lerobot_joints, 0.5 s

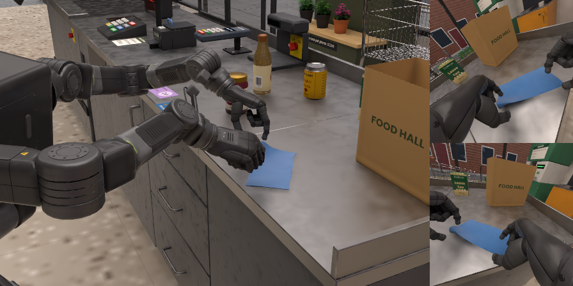R joints 98 -6 -93 82 -139 54 -78, 521 266 49, 5 52 -85, 97 19 18, 22, tips 15 21 125, 15 73 125, 6 44 74, -10 40 66, -21 39 59. L joints 8 72 14 117 63 -62 40, 492 411 49, 22 -21 -95, -96 -20 -18, 23, tips 15 -20 124, 15 -74 125, 7 -44 73, -10 -40 66, -22 -40 58. Torso joints 185. Camera 828 -712 568, -33 85 -42, 93 36 -2
{"right_j1.pos": 97.8, "right_j2.pos": -5.6, "right_j3.pos": -93.2, "right_j4.pos": 81.9, "right_j5.pos": -139.0, "right_j6.pos": 53.9, "right_j7.pos": -77.9, "right_grip.pos": 23, "right_thumb_x.pos": 14.8, "right_thumb_y.pos": 20.9, "right_thumb_z.pos": 124.6, "right_index_x.pos": 15.2, "right_index_y.pos": 73.1, "right_index_z.pos": 125.4, "right_middle_x.pos": 6.1, "right_middle_y.pos": 43.6, "right_middle_z.pos": 74.2, "right_ring_x.pos": -9.8, "right_ring_y.pos": 39.9, "right_ring_z.pos": 65.7, "right_little_x.pos": -21.4, "right_little_y.pos": 38.8, "right_little_z.pos": 59.4, "left_j1.pos": 7.7, "left_j2.pos": 72.4, "left_j3.pos": 13.9, "left_j4.pos": 117.0, "left_j5.pos": 62.9, "left_j6.pos": -62.0, "left_j7.pos": 39.5, "left_grip.pos": 24, "left_thumb_x.pos": 14.7, "left_thumb_y.pos": -20.3, "left_thumb_z.pos": 124.1, "left_index_x.pos": 14.9, "left_index_y.pos": -73.6, "left_index_z.pos": 125.4, "left_middle_x.pos": 6.6, "left_middle_y.pos": -43.7, "left_middle_z.pos": 72.9, "left_ring_x.pos": -10.0, "left_ring_y.pos": -40.0, "left_ring_z.pos": 65.9, "left_little_x.pos": -21.8, "left_little_y.pos": -40.0, "left_little_z.pos": 58.3, "t1.pos": 185.2}

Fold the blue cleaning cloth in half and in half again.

{"right_j1.pos": 102.1, "right_j2.pos": -6.3, "right_j3.pos": -89.4, "right_j4.pos": 78.2, "right_j5.pos": -125.5, "right_j6.pos": 55.7, "right_j7.pos": -85.9, "right_grip.pos": 28, "right_thumb_x.pos": 14.9, "right_thumb_y.pos": 17.6, "right_thumb_z.pos": 124.7, "right_index_x.pos": 15.2, "right_index_y.pos": 76.0, "right_index_z.pos": 125.5, "right_middle_x.pos": 6.1, "right_middle_y.pos": 43.3, "right_middle_z.pos": 73.6, "right_ring_x.pos": -9.9, "right_ring_y.pos": 39.9, "right_ring_z.pos": 65.8, "right_little_x.pos": -20.9, "right_little_y.pos": 38.7, "right_little_z.pos": 59.2, "left_j1.pos": 25.2, "left_j2.pos": 79.7, "left_j3.pos": 0.2, "left_j4.pos": 112.9, "left_j5.pos": 73.4, "left_j6.pos": -67.0, "left_j7.pos": 40.3, "left_grip.pos": 29, "left_thumb_x.pos": 14.8, "left_thumb_y.pos": -17.3, "left_thumb_z.pos": 124.1, "left_index_x.pos": 14.8, "left_index_y.pos": -76.6, "left_index_z.pos": 125.3, "left_middle_x.pos": 6.6, "left_middle_y.pos": -43.8, "left_middle_z.pos": 74.5, "left_ring_x.pos": -10.0, "left_ring_y.pos": -40.0, "left_ring_z.pos": 65.6, "left_little_x.pos": -20.8, "left_little_y.pos": -39.0, "left_little_z.pos": 59.6, "t1.pos": 185.0}
